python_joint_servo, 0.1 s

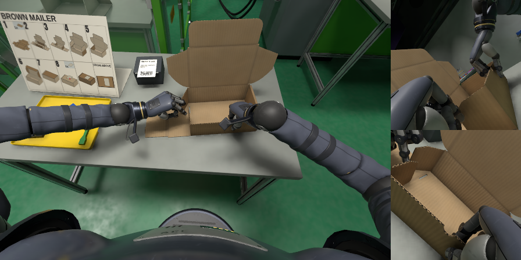R joints 36 40 -55 123 26 -79 47, 471 -110 853, 1 0 -100, 96 29 1, 0, tips 16 39 124, 20 51 126, 7 49 124, -12 47 121, -27 49 109. L joints 66 52 -104 98 35 27 27, 506 71 868, 29 -66 -70, -25 65 -72, 0, tips 21 -44 81, 18 -46 124, 6 -44 74, -10 -40 66, -22 -38 59. Torso joints 683. Camera 116 5 1380, 53 3 -85, 6 -100 0
right.servo_j([0.622, 0.694, -0.959, 2.146, 0.450, -1.387, 0.821])
right.gripper.move(0.000)
right.move_thumb(0.016, 0.039, 0.124)
right.move_index(0.020, 0.051, 0.126)
right.move_middle(0.007, 0.049, 0.124)
right.move_ring(-0.012, 0.047, 0.121)
right.move_little(-0.027, 0.049, 0.109)
left.servo_j([1.147, 0.911, -1.818, 1.703, 0.613, 0.463, 0.480])
left.gripper.move(0.000)
left.move_thumb(0.021, -0.044, 0.081)
left.move_index(0.018, -0.046, 0.124)
left.move_middle(0.006, -0.044, 0.074)
left.move_ring(-0.010, -0.040, 0.066)
left.move_little(-0.022, -0.038, 0.059)
torso.move(0.683)

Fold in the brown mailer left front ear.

right.servo_j([0.607, 0.692, -0.970, 2.124, 0.438, -1.369, 0.821])
right.move_thumb(0.020, 0.078, 0.101)
right.move_index(0.019, 0.027, 0.113)
right.move_middle(0.005, 0.039, 0.119)
right.move_ring(-0.011, 0.042, 0.119)
left.servo_j([1.169, 0.927, -1.849, 1.669, 0.622, 0.505, 0.463])
left.move_index(0.017, -0.047, 0.125)
left.move_middle(0.007, -0.043, 0.075)
left.move_little(-0.022, -0.039, 0.060)
torso.move(0.684)
